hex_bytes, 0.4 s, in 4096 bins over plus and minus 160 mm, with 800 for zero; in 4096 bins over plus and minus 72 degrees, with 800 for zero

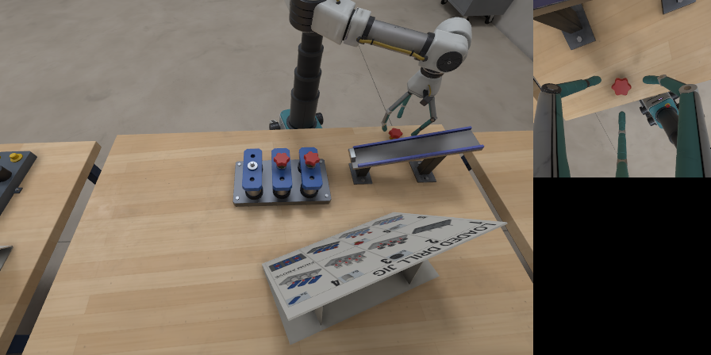R 441 616 605, 0 100 0, -68 0 74, 91, tips 0 -52 199, 45 25 200, -45 26 200. Base. Camera 679, -2 84 54, 100 3 0

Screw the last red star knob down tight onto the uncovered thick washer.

7F67ED960800800800A528008CD80375E7A08008AC793800800800800
